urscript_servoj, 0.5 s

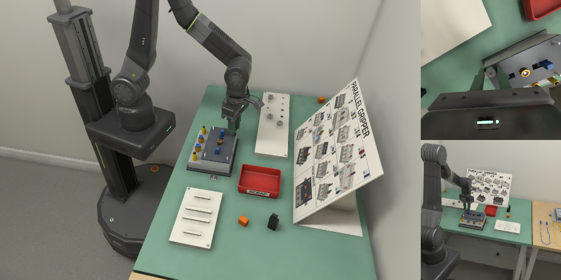R joints -12 29 98 0 53 -161, 484 28 79, -1 0 -100, -12 -99 0, 29. Torso joints 430. Base. Camera 773 -735 774, -33 65 -68, 89 45 -1
servoj([-0.2178, 0.5050, 1.7161, 0.0044, 0.9242, -2.8030])
rq_move(188)
set_torso([0.430])
set_base([0.000, 0.000, 0.0000])

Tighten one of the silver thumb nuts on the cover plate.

servoj([-0.2180, 0.5063, 1.7124, 0.0040, 0.9284, -2.8259])
rq_move(255)
